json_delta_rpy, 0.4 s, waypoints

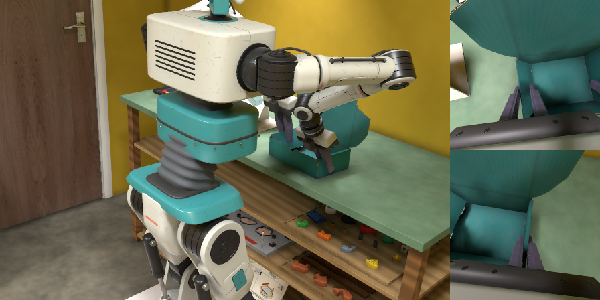R 445 -122 28, 50 -5 -87, -5 -100 2, 9. L 471 89 56, 28 -3 -96, -6 -100 1, 26. Base. Camera -787 -1018 722, 61 69 -40, 76 -65 4

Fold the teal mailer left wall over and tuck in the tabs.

{"right": {"position": {"x": 0.8, "y": -0.4, "z": -0.7}, "rotation": {"roll": -0.7, "pitch": -0.1, "yaw": 0.0}, "grip": 0.05}, "left": {"position": {"x": -12.8, "y": 10.5, "z": -30.8}, "rotation": {"roll": 7.1, "pitch": -14.0, "yaw": -1.5}, "grip": 0.00}}
